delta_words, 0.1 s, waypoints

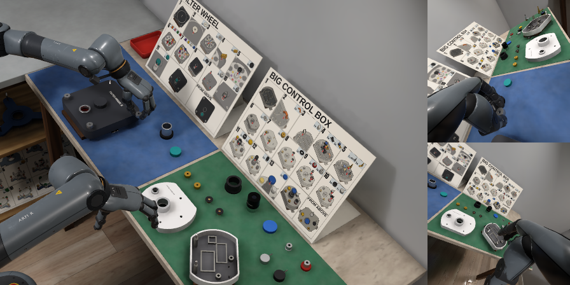R -115 1084 811, 0 100 0, 94 0 35, 96, tips 17 -13 122, 29 106 123, 6 107 125, -18 107 121. L -131 1229 1319, 0 100 0, -96 0 28, 13, tips 17 -32 123, 25 -63 125, 6 -62 124, -13 -41 60. Base. Camera 2180, 6 71 70, 100 -8 0

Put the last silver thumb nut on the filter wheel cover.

R left 1 L left 47 up 2 away 80 tipnear 1 tipleft 1 close 13t500495499i500503500m500501499r500500500 B500500500
